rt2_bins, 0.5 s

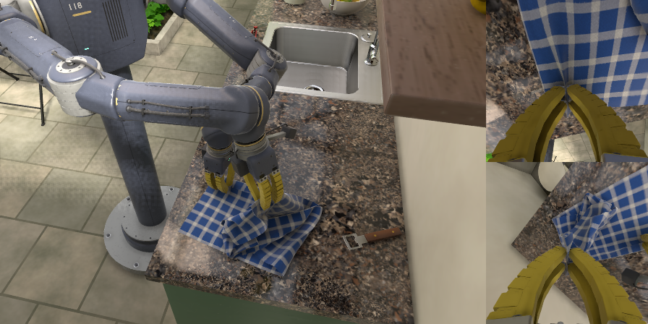R 815 62 171, 27 10 -96, -96 10 -26, 1. L 606 72 9, 0 0 -100, 49 -87 0, 1. Camera 1191 -277 837, -55 40 -73, 59 81 0

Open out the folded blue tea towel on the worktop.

0 126 127 131 125 130 133 254 126 132 142 128 128 128 252
